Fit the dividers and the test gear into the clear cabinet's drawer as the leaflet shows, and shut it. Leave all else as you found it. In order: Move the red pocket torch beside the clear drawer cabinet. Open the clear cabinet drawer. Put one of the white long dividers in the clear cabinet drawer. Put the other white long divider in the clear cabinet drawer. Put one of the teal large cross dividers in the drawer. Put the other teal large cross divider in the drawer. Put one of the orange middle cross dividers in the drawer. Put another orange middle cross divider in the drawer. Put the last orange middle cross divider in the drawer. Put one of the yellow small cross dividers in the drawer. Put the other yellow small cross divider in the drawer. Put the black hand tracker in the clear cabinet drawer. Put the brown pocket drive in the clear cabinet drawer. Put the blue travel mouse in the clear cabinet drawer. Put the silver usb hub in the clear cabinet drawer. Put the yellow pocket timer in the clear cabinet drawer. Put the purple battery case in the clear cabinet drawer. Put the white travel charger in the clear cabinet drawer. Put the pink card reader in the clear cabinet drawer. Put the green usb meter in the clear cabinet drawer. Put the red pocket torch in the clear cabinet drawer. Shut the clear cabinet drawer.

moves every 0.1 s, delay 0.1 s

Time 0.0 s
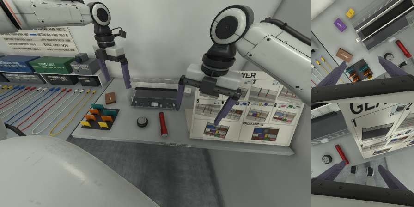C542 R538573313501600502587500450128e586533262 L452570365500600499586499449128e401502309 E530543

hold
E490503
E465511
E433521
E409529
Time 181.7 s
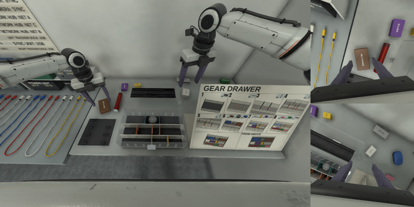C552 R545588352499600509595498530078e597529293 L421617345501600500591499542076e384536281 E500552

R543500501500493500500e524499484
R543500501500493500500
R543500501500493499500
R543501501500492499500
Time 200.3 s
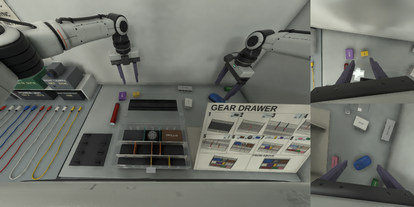C552 R594606356496600502497497600116e612524282 L464596366501600500597499526058e425524302 E500552

R503509502500484499500
R503509502500483499500
R504510502500483499500
R504510502500483500500
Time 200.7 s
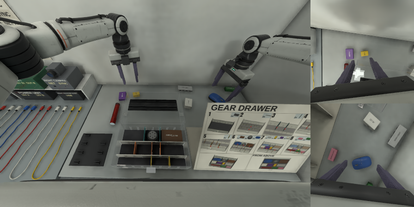C552 R595610356497600501471498596116e611526283 L464596366501600500597499526058e425524302 E500552

R503510501499484500500
R503509502499484499500
R503510502500483499500
R503509502500484499500
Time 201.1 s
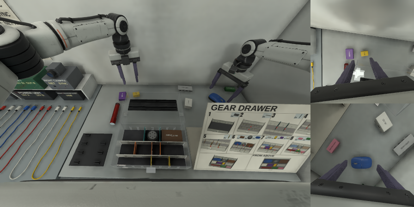C552 R596614357497600499450499587116e610529285 L464596366501600500597499526058e425524302 E500552

R502505501500491500500
R501501501500497500500
hold
hold
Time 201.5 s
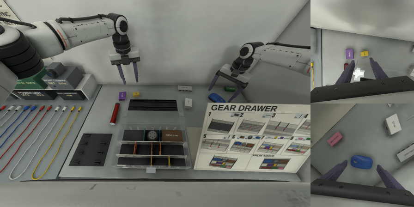C552 R598617358498600499435500576116e609531285 L464596366501600500597499526058e425524302 E500552

R500513499e499502500
R500524498500501500500
R500524498
R500517499
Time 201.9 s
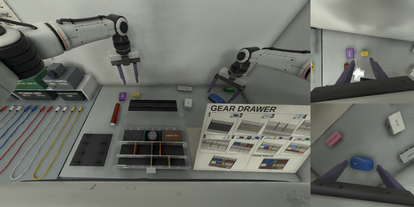C552 R598623357499600498435500576116e608533286 L464597366501600500597499526058e425525302 E500552

R500509500
R500503500
hold
hold
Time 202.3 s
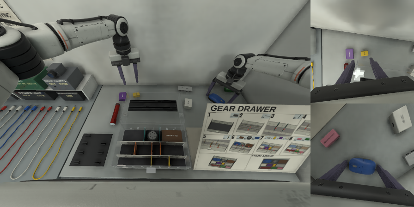C552 R598628357499600499435500576116e608536286 L464597366501600500597499526058e425525302 E500552

R500500500500500500493
hold
hold
hold
R500500500500500500493
